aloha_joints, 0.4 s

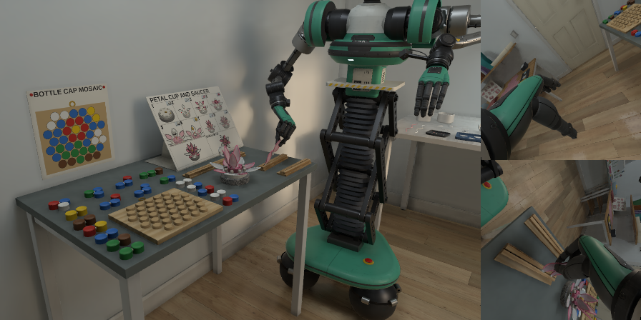R joints -10 39 -15 118 48 -58 -70, 373 -191 91, 41 -17 -90, 11 98 -14, 0, tips 15 41 124, 17 54 126, 6 43 70, -10 41 62, -21 39 56. L joints 12 93 -28 136 36 -52 69, 415 292 277, 14 1 -99, -99 -4 -14, 96, tips 15 12 123, 21 -106 124, 4 -106 125, -13 -107 122, -28 -104 102. Torso joints 358. Base. Camera 1564 438 476, -78 -53 -32, -57 82 1
[0.214, 1.617, -0.481, 2.379, 0.635, -0.904, 1.204, 1.00, 0.015, 0.012, 0.123, 0.021, -0.106, 0.124, 0.004, -0.106, 0.125, -0.013, -0.107, 0.122, -0.028, -0.104, 0.102, -0.178, 0.687, -0.257, 2.054, 0.839, -1.015, -1.218, 0.00, 0.015, 0.041, 0.124, 0.017, 0.054, 0.126, 0.006, 0.043, 0.070, -0.010, 0.041, 0.062, -0.021, 0.039, 0.056, 0.358, 0.000, 0.000, 0.000]

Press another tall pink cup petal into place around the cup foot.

[0.214, 1.615, -0.481, 2.378, 0.636, -0.906, 1.201, 1.00, 0.015, 0.012, 0.123, 0.021, -0.106, 0.124, 0.004, -0.106, 0.125, -0.013, -0.107, 0.122, -0.028, -0.104, 0.102, -0.014, 0.680, -0.275, 1.990, 0.917, -1.109, -1.226, 0.00, 0.016, 0.052, 0.121, 0.019, 0.042, 0.121, 0.006, 0.043, 0.066, -0.010, 0.041, 0.057, -0.020, 0.040, 0.054, 0.358, 0.000, 0.000, 0.000]
